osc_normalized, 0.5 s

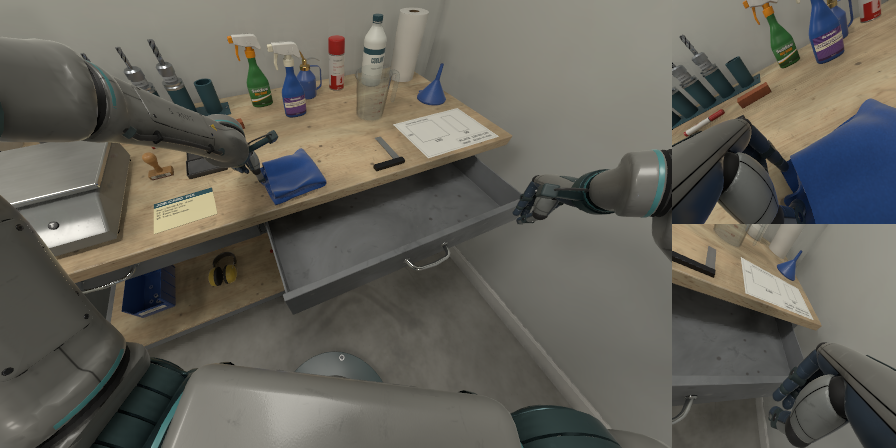R 458 -357 230, 0 -1 -100, 98 -18 0, 5, tips 15 38 122, 21 58 122, 4 58 123, -12 58 120, -27 60 108. L 592 274 175, 15 -15 -98, -81 -59 -3, 19, tips 15 -19 121, 15 -70 123, 7 -35 84, -8 -31 77, -19 -32 70. Camera 122 7 609, 58 6 -81, 10 -100 0

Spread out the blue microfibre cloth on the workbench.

[0.000, 0.000, 0.000, 0.000, 0.000, 0.000, 0.89, 0.000, 0.000, 0.000, 0.000, 0.000, 0.000, 0.000, 0.000, 0.000, 0.000, 0.000, 0.000, 0.000, 0.000, 0.000, 0.005, 0.007, 0.002, 0.000, 0.000, 0.000, 1.00, 0.022, -0.205, -0.048, 0.035, 0.213, -0.065, 0.000, 0.012, -0.024, 0.000, 0.005, -0.021, 0.005, 0.005, -0.025]
